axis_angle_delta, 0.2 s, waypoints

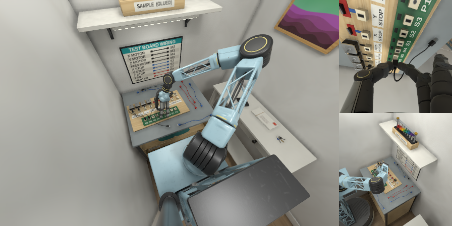R 548 64 126, -9 43 -90, -98 -21 0, 9, tips 0 -17 175, 30 107 171, 0 14 177, -30 95 177. Base. Camera 5 177 899, 50 -20 -84, -37 -93 0

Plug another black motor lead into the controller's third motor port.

position: -0.3 0.4 -0.1; rotation: 0.94 0.23 -0.26 2.0; gripper: 0.0; thumb: 0.0 1.3 -0.5; index: 0.0 0.1 -0.1; middle: 0.0 -2.2 -1.0; ring: 0.0 0.0 0.0
base: 0.0 0.0 0.0
